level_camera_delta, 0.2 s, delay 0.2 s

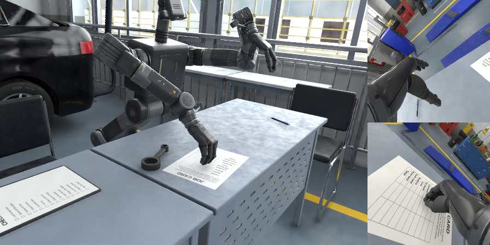R 105 488 998, 0 100 0, 84 0 -55, 0, tips 15 48 123, 22 54 125, 4 51 125, -12 51 122, -28 53 110. L 321 181 1265, 0 100 0, -78 0 63, 96, tips 15 12 123, 21 -106 124, 4 -106 125, -13 -107 122, -28 -104 102. Camera 1259, 2 33 94, 100 -5 0

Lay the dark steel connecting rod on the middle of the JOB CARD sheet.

R497474502500499500500t501490500i499509500m500514500r499516501l499515501 L500500500
